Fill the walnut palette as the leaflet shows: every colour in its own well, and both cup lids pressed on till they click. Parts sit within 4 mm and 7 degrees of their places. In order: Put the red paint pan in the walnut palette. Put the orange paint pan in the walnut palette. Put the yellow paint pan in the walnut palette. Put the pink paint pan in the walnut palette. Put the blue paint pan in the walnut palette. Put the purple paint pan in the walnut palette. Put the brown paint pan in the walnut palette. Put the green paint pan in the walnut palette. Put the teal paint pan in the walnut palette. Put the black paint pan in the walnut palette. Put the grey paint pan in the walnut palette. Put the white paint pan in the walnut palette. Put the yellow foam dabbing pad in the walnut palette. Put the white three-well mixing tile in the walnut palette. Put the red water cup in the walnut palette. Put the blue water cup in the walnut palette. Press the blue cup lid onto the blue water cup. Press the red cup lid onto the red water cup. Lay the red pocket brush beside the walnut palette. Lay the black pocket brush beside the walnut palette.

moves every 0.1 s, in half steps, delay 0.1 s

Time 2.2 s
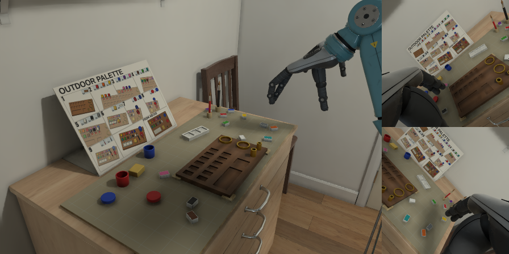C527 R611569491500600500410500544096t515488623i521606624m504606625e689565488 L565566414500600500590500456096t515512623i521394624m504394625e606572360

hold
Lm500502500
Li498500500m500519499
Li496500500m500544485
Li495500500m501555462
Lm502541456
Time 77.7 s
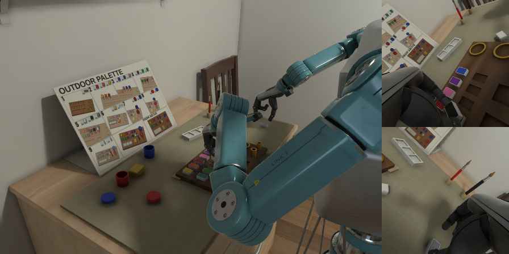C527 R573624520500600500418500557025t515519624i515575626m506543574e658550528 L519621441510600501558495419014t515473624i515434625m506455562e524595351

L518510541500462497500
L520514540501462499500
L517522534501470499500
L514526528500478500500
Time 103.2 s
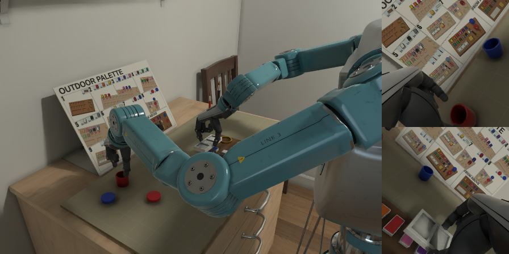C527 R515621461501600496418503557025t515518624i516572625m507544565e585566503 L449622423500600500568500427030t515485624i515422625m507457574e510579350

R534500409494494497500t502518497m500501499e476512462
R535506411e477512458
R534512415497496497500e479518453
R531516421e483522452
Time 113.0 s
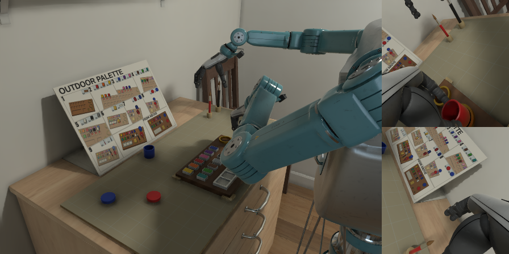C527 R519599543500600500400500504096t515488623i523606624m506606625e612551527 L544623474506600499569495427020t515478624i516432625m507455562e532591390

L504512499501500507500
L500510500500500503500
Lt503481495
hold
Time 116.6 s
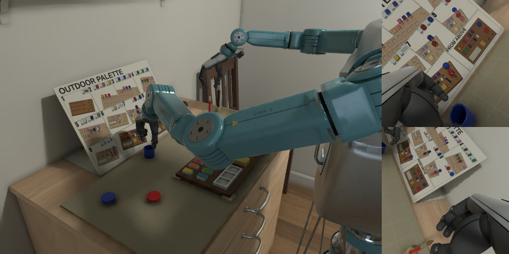C527 R519599543500600500400500504021t515529624i524565626m506565625e612551527 L463622462500600500569500427031t515485624i516421626m506457574e512574379

L501542501t500495500i500505500
L501532501
L501516501t500495500i500505500
Lt500496500i500506500
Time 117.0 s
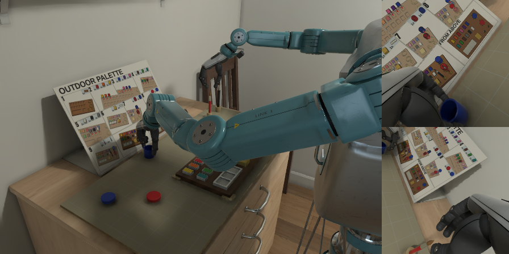C527 R519599543500600500400500504021t515529624i524565626m506565625e612551527 L463629462500600500569500427025t515481625i516425626m506457574e513576380

Lt500496500
Lt499496500i499506500
L503494500t500497499i500504499
L504482501t501491498i501511497m500500498e490490493
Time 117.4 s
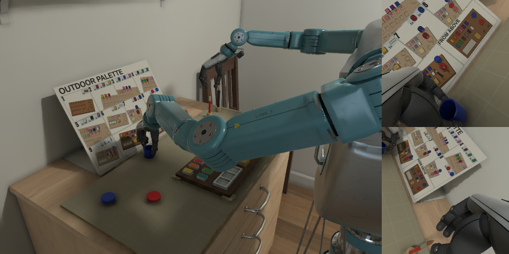C527 R519599543500600500400500504021t515529624i524565626m506565625e612551527 L463629462500600500569500427021t515479625i515429626m506457574e514576380

L516472504t501484496i502517495m500500497e490490490
L531466511t501481495i502518495m500500497
L552468516500500497500t501481495m500500497
L571470523499502496500m500500497
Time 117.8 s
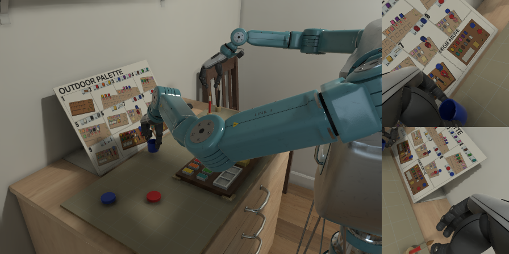C527 R519599543500600500400500504021t515529624i524565626m506565625e612551527 L468623464500600500569500427019t515477624i515431625m506457571e512575379

L583476527497502494500t501482496m500500497
L589480530497500494500i503518495m500500497
L589486530499500496500
L589490530500500494500m500500497
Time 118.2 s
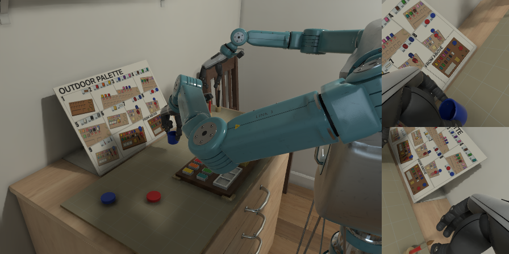C527 R519599543500600500400500504021t515529624i524565626m506565625e612551526 L486618469503600499568497427019t515477624i515431625m506457567e514577380

L591494528499500493500
L592496530m500500497
L591498531499500496500
L591502531497500494500e525506534
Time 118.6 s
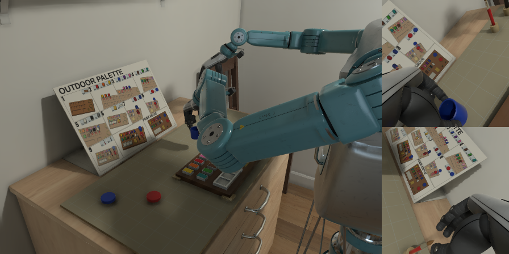C527 R519599543500600500400500504021t515529624i524565626m506565625e612551526 L505617475507600499568494427019t515477624i516431625m506457564e519580385

L589506530497500494500m500499499
L585510528
L574516523500500497500e525508525
L555522518e514500517
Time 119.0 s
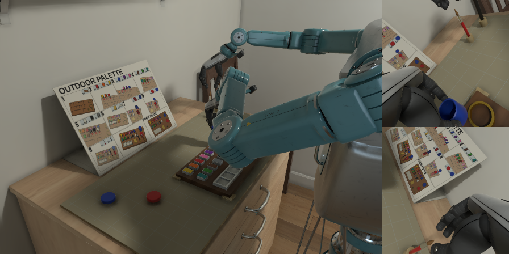C527 R519599543500600500400500504021t515529624i524565626m506565625e612551527 L524619482510599497568491427019t515477624i516431625m506456563e525582392

L533520510e504496510
L514510506e501496504
hold
hold
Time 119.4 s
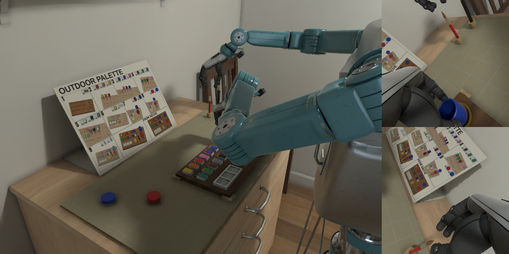C527 R519599543500600500400500504021t515529624i524565626m506565625e612551527 L530622484510599497568491427019t515477624i516431625m506456563e527582395

hold
L500506500
L500510500e493494499
L499508501e490490499
L496504501501500501500e490490499
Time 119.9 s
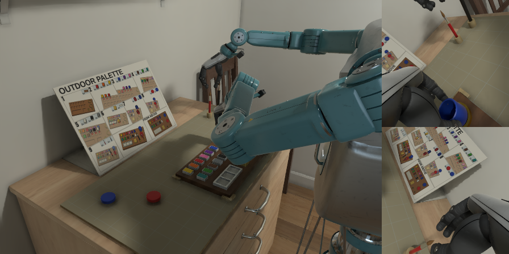C527 R519599543500600500400500504021t515529624i524565626m506565625e612551527 L530623484510599497568491427019t515477624i516431625m506456563e527581395

L503504500504502510500e496496499
L507504499504500518500
L507508499503500514500
L504512499501500507500
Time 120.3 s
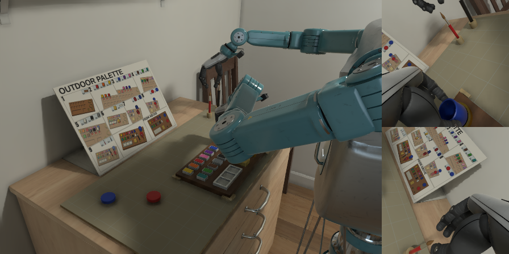C527 R519599543500600500400500504021t515529624i524565626m506565625e612551527 L530624484502600500568498427019t515477624i516431625m506456563e526580395

hold
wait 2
L501500499t501491498i501509498
L500498497t500499500i500501500
Lt500501500i500499500
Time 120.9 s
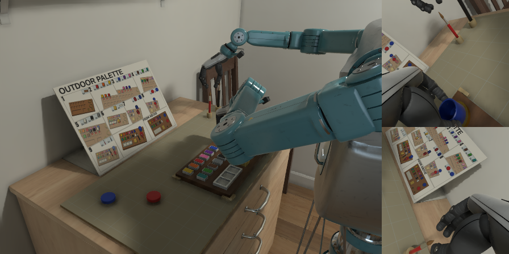C527 R519599543500600500400500504021t515529624i524565626m506565625e612551526 L531626483500600500568500427019t515477624i516431625m506456563e526581395

Lt500502500i500499500
Lt500502500i500499500
L500496500t500503500i500498500
L499480499t500506500i500493500m500501504
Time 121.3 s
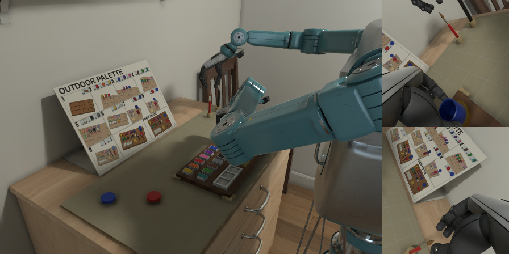C527 R519599543500600500400500504021t515529624i524565626m506565625e612551526 L531625483500600500568500427023t515480624i516428626m506456563e526581394

L493464493t500502500i500497500m500500506
L467464470500498500500t500504500i500495500m500500506
L439476448499496501500m500500506
L425486434499494501500m500500505
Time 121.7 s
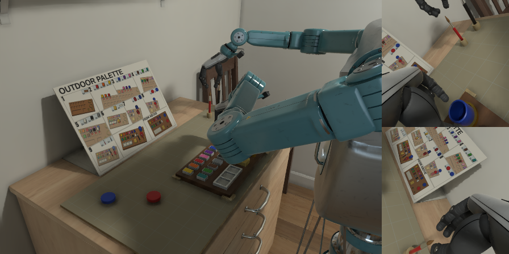C527 R519599543500600500400500504021t515529624i524565626m506565625e612551527 L528620481500600500569500427029t515484624i516423626m506456568e523580392

L424492429500494500500m500500504e455494426
L424496429500492500500i499499500e459490425
L422496431500492500500
L424498429499492499500
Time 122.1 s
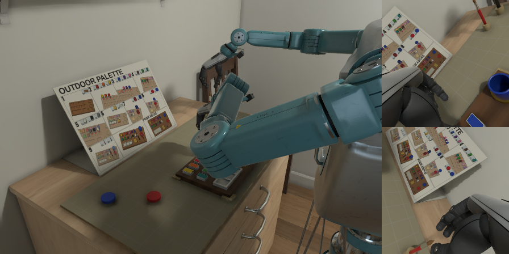C527 R519599543500600500400500504021t515529624i524565626m506565625e612551527 L512617466500600500572500431032t515486624i516421626m506456574e514579377

L422500428499492499500
L422500428500492500500
L422500431500492500500
L422502431500492500500e486482435
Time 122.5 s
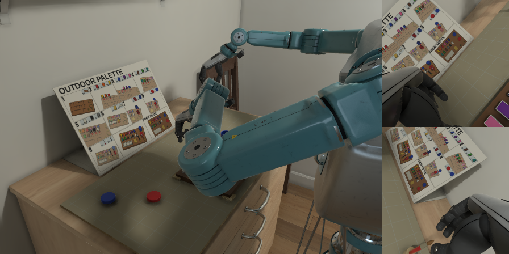C527 R519599543500600500400500504021t515529624i524565626m506565625e612551527 L495617451500600500576500435033t515486624i515421626m506456574e509577362

L424504429500492500500e489480438
L424504429500492500500e494480441
L424504429500492500500
L424506429499492501500
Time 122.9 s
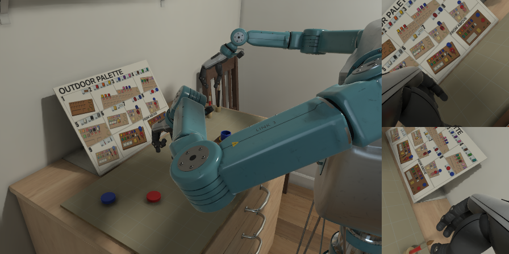C527 R519599543500600500400500504021t515529624i524565626m506565625e612551527 L479618436500600500580500439033t515486624i515421626m506456574e507573348

L422508431499492501500
L422508431500492500500
L424510429500492500500
L424514429500494500500
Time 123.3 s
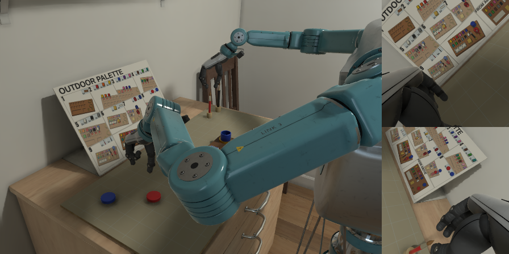C527 R519599543500600500400500504021t515529624i524565626m506565625e612551526 L462619421500600500583500444033t515486624i515421626m506456574e507570339

L426518432500494500500
L438524443
L453528456e499496493
L473518476
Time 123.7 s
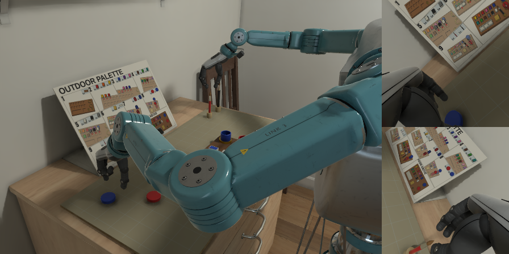C527 R519599543500600500400500504021t515529624i524565626m506565625e612551526 L447623407501600500585500447033t515486624i515421626m506456574e508569334

hold
L500500500
hold
hold
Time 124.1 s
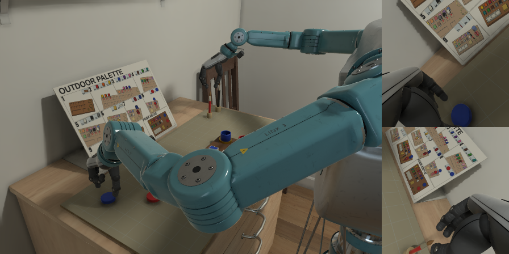C527 R519599543500600500400500504021t515529624i524565626m506565625e612551527 L443625404500600500585500447033t515486624i515421626m506456574e507568334

L499524501
L499544504t500497500i500503500
L499540504t500495500i500505500
L499522501t500495500i500505500
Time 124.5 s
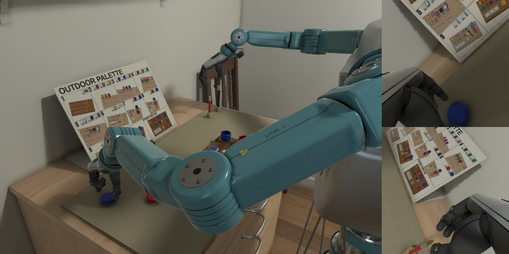C527 R519599543500600500400500504021t515529624i524565626m506565625e612551527 L443630405500600500585500448032t515485624i515421626m506456574e508570335

L500508500t500496500i500506500
Lt500496500i500506500
Lt500496500i500506500
Lt500501500i500502500
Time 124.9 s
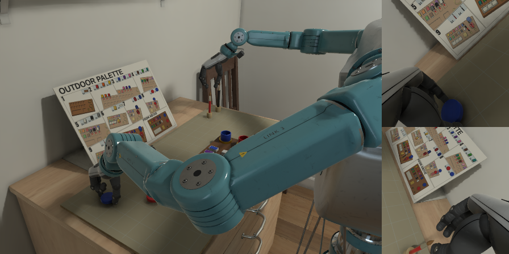C527 R519599543500600500400500504021t515529624i524565626m506565625e612551527 L443633405500600500585500448024t515480624i515427626m506456574e508571336

Lt501489498i502512497m500500499
L500498500t502477494i504523493m500500497
L503488503t503468490i505530489
L507476507m500500497
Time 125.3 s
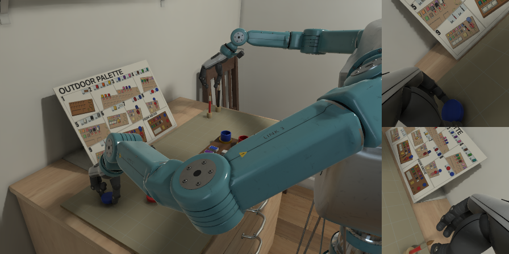C527 R519599543500600500400500504021t515529624i524565626m506565625e612551527 L443632405500600500585500448021t515479624i517430625m506456572e508571336

L517466514500502500500t503472492i501527490m500500497
L530462527500504500500t504481496i496521494m500500497
L548460542500506500500t506487498i496515496m500500497
L564462555500506500500i500514496m500500497
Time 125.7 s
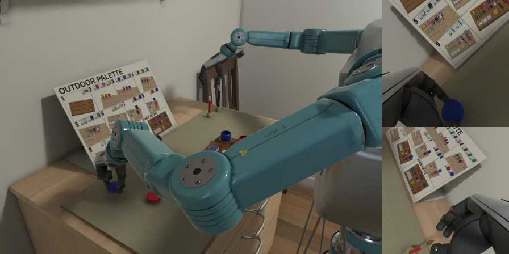C527 R519599543500600500400500504021t515529624i524565626m506565625e612551527 L448625409500600500584500446021t514479624i516430625m506456568e508570335

L572468564500506500500t503484496i502515496m500500497
L575476566500506500500t501480495i502518495m500500497e494502525
L576480568500508500500t501477494i503521494m500500497
L575482569500508500500t501474493i504524493m500499498
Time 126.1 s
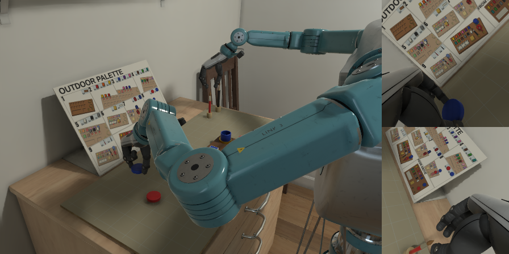C527 R519599543500600500400500504021t515529624i524565626m506565625e612551527 L463619422499600500581501442021t517479624i515431625m506456564e507570338

L575486569500508497500t501471491i504526491
L575488569500508497500t500478494i502520494m500499499
L575490569500508500500t500486497i501513497
L578492569500506500500e501510561
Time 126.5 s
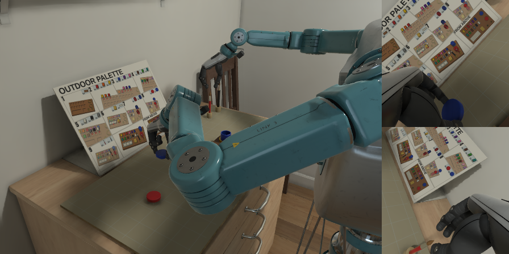C527 R519599543500600500400500504021t515529624i524565626m506565625e612551527 L480616437500600500578500437021t517479624i514430625m506455563e507573347

L578494569500506500500e504508564
L575496569500508500500t500484497i503516496
L576498571500508500500t500486497i503514497
L576498571500508500500
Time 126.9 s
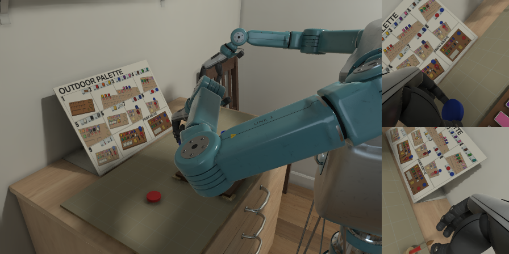C527 R519599543500600500400500504021t515529624i524565626m506565625e612551527 L496615452500600500575500433022t516479624i515430625m506455562e508575361

L576500571500506500500
L576502568500506500500e524504572
L576502568501508499500e527500572
L575504569501508499500t501483496i502517495
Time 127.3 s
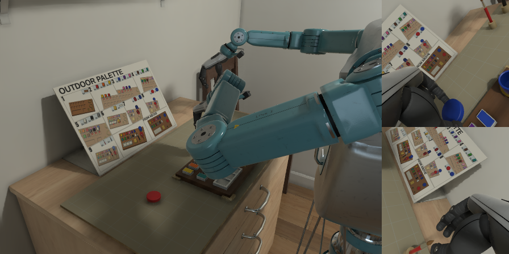C527 R519599543500600500400500504021t515529624i524565626m506565625e612551527 L512615467500600500571500430022t516479624i516430626m506455562e513577377

L571508565500506500500t501486497i501514496
L565512559500504500500
L552514547i501514497
L538518533
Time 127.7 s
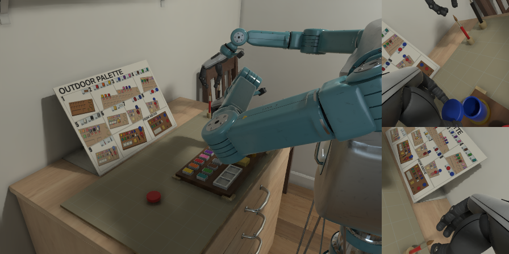C527 R519599543500600500400500504021t515529624i524565626m506565625e612551527 L527617480500600500569499427022t516479624i515430625m506455562e521578391

L520512517
hold
hold
hold
L499504501
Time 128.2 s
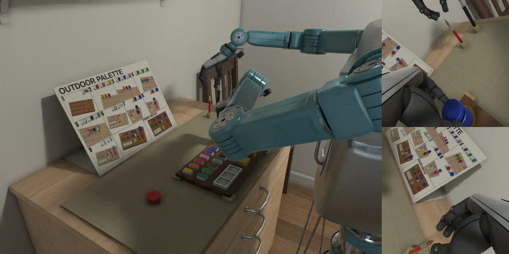C527 R519599543500600500400500504021t515529624i524565626m506565625e612551526 L531619483500600500569500427022t516479624i515430625m506455562e525579395

L497510503
L499514501
L500514500
L500516500
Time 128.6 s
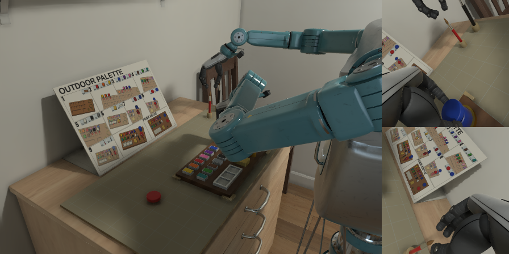C527 R519599543500600500400500504021t515529624i524565626m506565625e612551527 L530620483500600500569500427022t516479624i515430625m506455562e525580395

L500518500
L500518500t500484497i502516496
Lt501481496i503519495
L499502499t502478495i504521494e494494500
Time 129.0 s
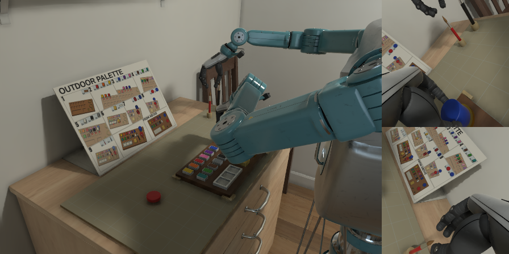C527 R519599543500600500400500504021t515529624i524565626m506565625e612551526 L530622484500600501568500427022t515479624i514430625m506455562e526580395

L500490497t502474493i504524492
L500490500t502472492i504527491
L500492500t502473492i504526491
Lt501481495i503518495
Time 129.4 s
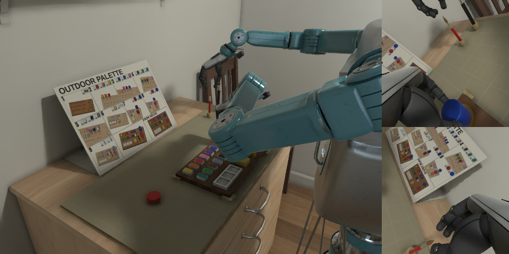C527 R519599543500600500400500504021t515529624i524565626m506565625e612551527 L530621483500600500569500427021t515479624i514431625m506455562e525579395

Lt501486497i503513497
hold
L500502500i502514497
L500506500
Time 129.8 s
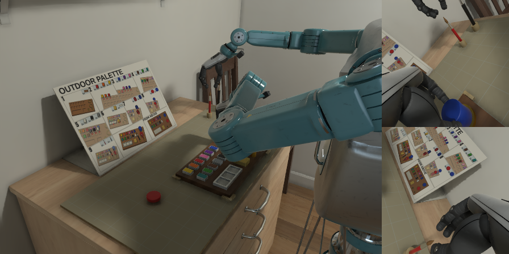C527 R519599543500600500400500504021t515529624i524565626m506565625e612551527 L530621483500600500569500427022t515479624i516430625m506455562e525579395

L500508500t500493499i500507499
L501504499t501500500i500501500
Lt501501500i501500500
L503502500t501502500i501499500
